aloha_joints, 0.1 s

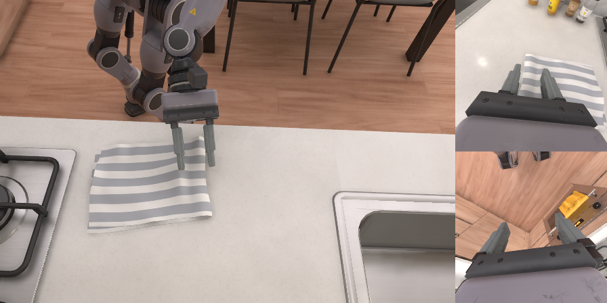R joints 114 7 -79 91 -66 103 -90, 341 12 605, 0 0 -100, 0 100 0, 94. L joints 34 109 -68 97 24 -35 -77, 348 757 429, 49 70 -52, 82 -58 0, 43. Torso joints 374. Camera 533 1007 972, -38 -36 -85, -73 69 3
[0.587, 1.902, -1.179, 1.688, 0.414, -0.616, -1.335, 0.45, 1.981, 0.118, -1.370, 1.595, -1.146, 1.791, -1.576, 1.00, 0.374]

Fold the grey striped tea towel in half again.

[0.599, 1.875, -1.238, 1.653, 0.332, -0.577, -1.268, 0.42, 1.981, 0.119, -1.370, 1.596, -1.146, 1.791, -1.576, 1.00, 0.374]
